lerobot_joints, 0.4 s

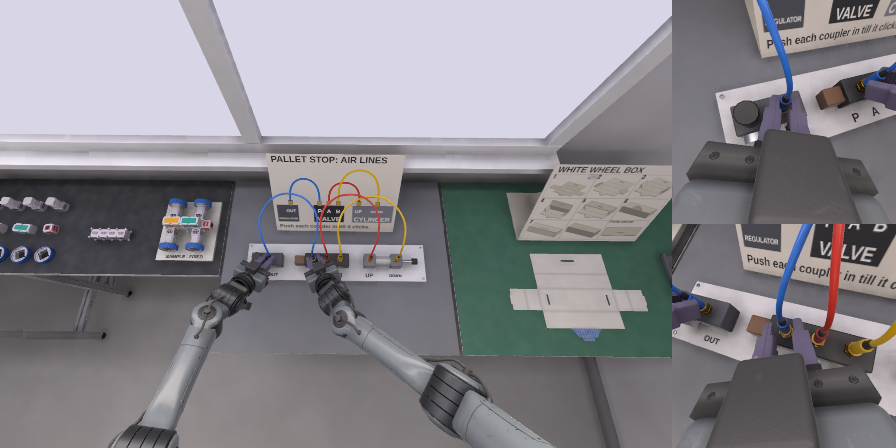R joints 11 -2 -59 50 20 -14 25, 457 71 77, 69 32 -65, 42 -91 0, 24. L joints -8 13 -8 69 -19 -7 2, 458 221 78, 69 -33 -64, -42 -91 0, 13. Torso joints 763. Base. Head 0 69. Camera 216 0 1020, 36 0 -93, 0 -100 0
{"right_j1.pos": 10.6, "right_j2.pos": -2.1, "right_j3.pos": -59.2, "right_j4.pos": 49.5, "right_j5.pos": 20.0, "right_j6.pos": -13.7, "right_j7.pos": 24.5, "right_grip.pos": 25, "left_j1.pos": -7.8, "left_j2.pos": 13.5, "left_j3.pos": -8.2, "left_j4.pos": 68.7, "left_j5.pos": -19.3, "left_j6.pos": -6.8, "left_j7.pos": 2.3, "left_grip.pos": 13, "t1.pos": 762.9, "forward.pos": 0.0, "left.pos": 0.0, "turn_left.pos": 0.0, "pan.pos": 0.1, "tilt.pos": 68.7}

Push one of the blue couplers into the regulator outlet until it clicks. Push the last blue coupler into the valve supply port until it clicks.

{"right_j1.pos": 10.7, "right_j2.pos": -2.1, "right_j3.pos": -59.1, "right_j4.pos": 49.5, "right_j5.pos": 20.0, "right_j6.pos": -13.7, "right_j7.pos": 24.6, "right_grip.pos": 25, "left_j1.pos": -7.9, "left_j2.pos": 13.5, "left_j3.pos": -8.1, "left_j4.pos": 68.8, "left_j5.pos": -19.4, "left_j6.pos": -6.9, "left_j7.pos": 2.3, "left_grip.pos": 25, "t1.pos": 762.9, "forward.pos": 0.2, "left.pos": 0.0, "turn_left.pos": 0.0, "pan.pos": 0.0, "tilt.pos": 68.7}
